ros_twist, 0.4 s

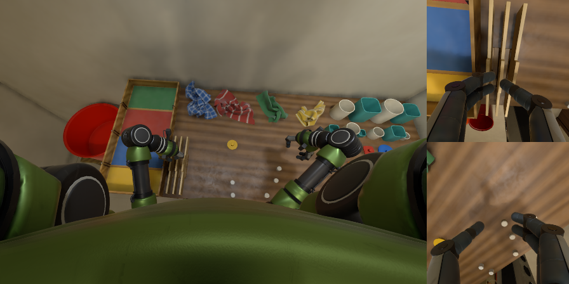R 329 -362 131, 0 0 -100, -71 -71 0, 45, tips 0 -32 146, 12 30 147, -12 30 147. L 299 178 119, 0 0 -100, -8 -100 0, 7, tips 0 12 144, 12 -12 145, -12 -12 145. Base. Head 0 69. Camera 87 0 857, 36 0 -93, 0 -100 0

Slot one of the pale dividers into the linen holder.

right_twist: {linear: {x: 0.000, y: 0.000, z: 0.000}, angular: {x: 0.00, y: 0.00, z: 0.00}}
right_gripper: {position: 0.045}
right_thumb: {thumb_x: 0.000, thumb_y: 0.000, thumb_z: 0.000}
right_index: {index_x: 0.000, index_y: 0.000, index_z: 0.000}
right_middle: {middle_x: 0.000, middle_y: 0.000, middle_z: 0.000}
left_twist: {linear: {x: -0.008, y: 0.028, z: -0.039}, angular: {x: -0.01, y: 0.00, z: 0.02}}
left_gripper: {position: 0.011}
left_thumb: {thumb_x: 0.000, thumb_y: 0.008, thumb_z: 0.005}
left_index: {index_x: 0.000, index_y: -0.006, index_z: 0.003}
left_middle: {middle_x: 0.000, middle_y: -0.006, middle_z: 0.003}
cmd_vel: {linear: {x: 0.000, y: 0.000}, angular: {z: 0.000}}
head: {pan: 0.00, tilt: 0.00}
